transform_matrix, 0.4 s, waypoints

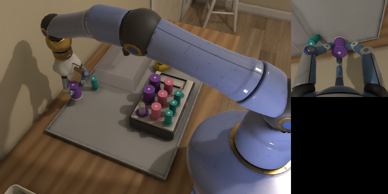R 690 43 106, 2 0 -100, 58 81 1, 35, tips 0 -25 146, 21 13 146, -24 13 146. Base. Camera 144 424 780, 34 -54 -77, -85 -52 -1
matrix: -0.815 0.580 0.016 0.690 0.580 0.815 0.002 0.043 -0.012 0.011 -1.000 0.106; gripper: 0.035; thumb: 0.000 -0.025 0.146; index: 0.021 0.013 0.146; middle: -0.024 0.013 0.146
base: 0.000 0.000 0.000

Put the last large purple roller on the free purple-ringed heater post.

matrix: -0.815 0.580 0.002 0.686 0.580 0.815 0.005 0.042 0.001 0.005 -1.000 0.109; gripper: 0.021; thumb: 0.000 -0.011 0.140; index: 0.003 0.002 0.137; middle: -0.005 0.003 0.137
base: 0.001 0.000 0.000
